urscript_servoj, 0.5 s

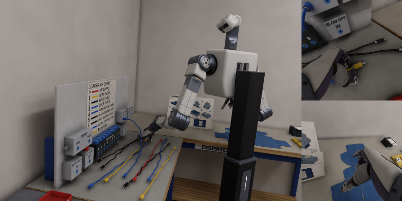R joints -16 23 18 130 -5 -93 83, 391 -460 228, 36 4 -93, 10 -99 0, 72, tips 15 -12 123, 15 105 124, 6 43 74, -10 40 66, -22 39 60. L joints -11 27 -16 95 -11 -46 86, 459 301 4, 25 -26 -93, -72 -70 0, 11, tips 17 -28 107, 17 -66 108, 6 -43 74, -10 -40 66, -22 -39 59. Torso joints 937. Base. Camera -927 1199 574, 82 -55 -16, -54 -84 7
servoj([-0.2715, 0.4022, 0.3212, 2.2634, -0.0936, -1.6244, 1.4502]) # right
rq_move(65) # right
set_thumb([0.015, -0.012, 0.123]) # right
set_index([0.015, 0.105, 0.124]) # right
set_middle([0.006, 0.043, 0.074]) # right
set_ring([-0.010, 0.040, 0.066]) # right
set_little([-0.022, 0.039, 0.060]) # right
servoj([-0.1935, 0.4653, -0.2862, 1.6564, -0.1919, -0.7991, 1.4946]) # left
rq_move(225) # left
set_thumb([0.017, -0.028, 0.107]) # left
set_index([0.017, -0.066, 0.108]) # left
set_middle([0.006, -0.043, 0.074]) # left
set_ring([-0.010, -0.040, 0.066]) # left
set_little([-0.022, -0.039, 0.059]) # left
set_torso([0.937])
set_base([0.000, 0.000, 0.0000])

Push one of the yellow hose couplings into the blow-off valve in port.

servoj([-0.2700, 0.4024, 0.3199, 2.2626, -0.0944, -1.6251, 1.4502]) # right
set_index([0.015, 0.106, 0.124]) # right
servoj([-0.1856, 0.4516, -0.2873, 1.6210, -0.2058, -0.7747, 1.4986]) # left
rq_move(255) # left
set_thumb([0.018, -0.038, 0.102]) # left
set_index([0.020, -0.054, 0.103]) # left
set_middle([0.006, -0.043, 0.071]) # left
set_ring([-0.010, -0.040, 0.063]) # left
set_little([-0.021, -0.039, 0.056]) # left
set_base([0.000, 0.000, -0.0003])
